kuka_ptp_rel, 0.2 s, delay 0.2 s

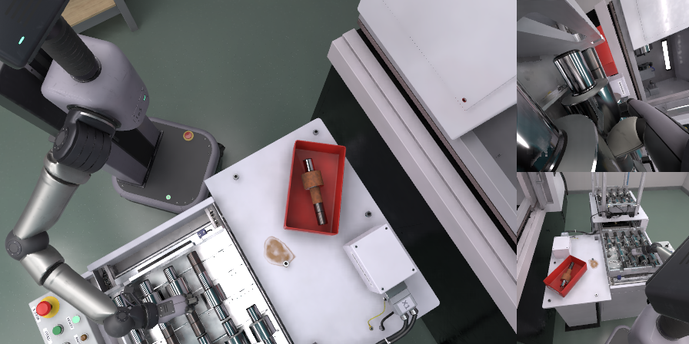R joints 128 124 49 97 -65 -50 -83, 367 -466 35, 38 -7 -92, 73 63 26, 7, tips 15 27 102, 21 47 104, 8 48 103, -8 37 47. Torso joints 686. Camera 518 -290 1120, -6 21 -98, 97 26 0

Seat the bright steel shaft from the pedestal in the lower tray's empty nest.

PTP_REL {A1 -0.57, A2 -0.05, A3 1.30, A4 0.32, A5 -0.02, A6 -0.64, A7 0.60}
GRIP(48.1)
SET_thumb({thumb_x -1.0, thumb_y -4.4, thumb_z 1.5})
SET_index({index_x -1.4, index_y 5.1, index_z 0.3})
SET_middle({middle_x -0.6, middle_y 5.4, middle_z 0.7})
SET_ring({ring_x 0.0, ring_y -2.6, ring_z 4.4})
